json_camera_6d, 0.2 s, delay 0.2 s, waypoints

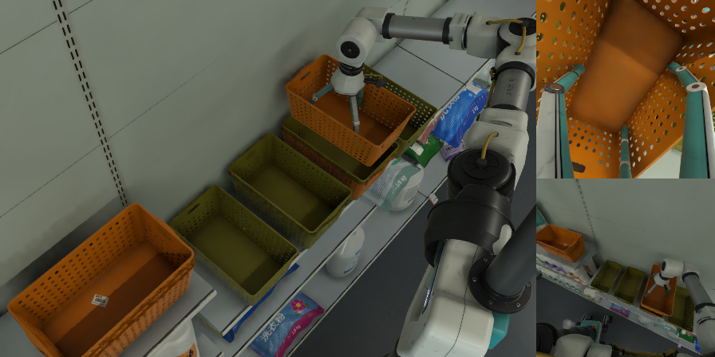R 196 -154 1580, -3 57 82, -65 61 -45, 174, tips 0 -92 201, 82 45 200, -83 45 200. Base. Camera 1443, 2 -57 -82
{"arm": {"position": [0.196, -0.154, 1.580], "rotation": [0.756, 0.548, -0.358, -0.654, 0.611, -0.447], "gripper": 0.174, "thumb": [0.000, -0.092, 0.201], "index": [0.082, 0.045, 0.200], "middle": [-0.083, 0.045, 0.200]}, "base": [0.000, 0.000, 0.000]}

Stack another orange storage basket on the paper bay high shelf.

{"arm": {"position": [0.157, -0.144, 1.491], "rotation": [0.798, 0.505, -0.330, -0.603, 0.647, -0.466], "gripper": 0.175, "thumb": [0.000, -0.116, 0.191], "index": [0.090, 0.061, 0.195], "middle": [-0.090, 0.061, 0.194]}, "base": [0.000, 0.000, 0.000]}
